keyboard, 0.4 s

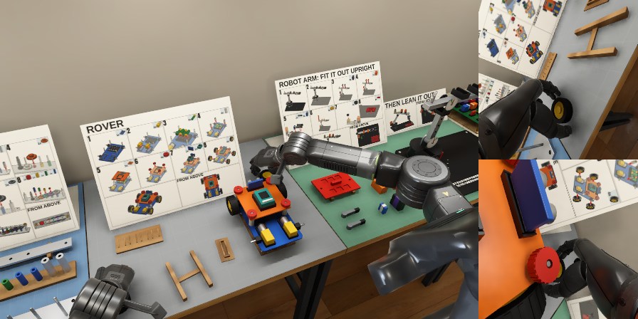R 97 741 802, 16 95 27, -84 -1 54, 70, tips 15 5 125, 24 90 126, 6 89 125, -10 40 66, -22 39 60. L -276 740 380, -31 95 1, -5 0 -100, 69, tips 15 -5 124, 23 -89 125, 6 -88 126, -10 -40 66, -21 -39 60. Base. Camera 758, 0 64 77, 100 0 0

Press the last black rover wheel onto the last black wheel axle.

R> x11 thumb 0 3 0 index 0 -2 0 middle 0 -5 0 L> x14 thumb 0 -3 0 index 0 4 0 middle 0 5 0
